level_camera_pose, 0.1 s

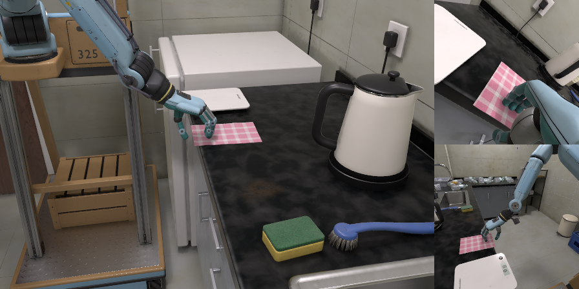R -58 503 965, 14 99 2, 98 -14 14, 44, tips 15 17 124, 21 77 125, 3 77 125, -12 77 122, -28 79 110. Camera 1313, 0 49 87, 100 0 0
R486626491514599502598486514044t500500500i500500500m500500500r500500500l500500500

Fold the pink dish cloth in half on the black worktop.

R482627490533594506593466517043i500499500m500499500
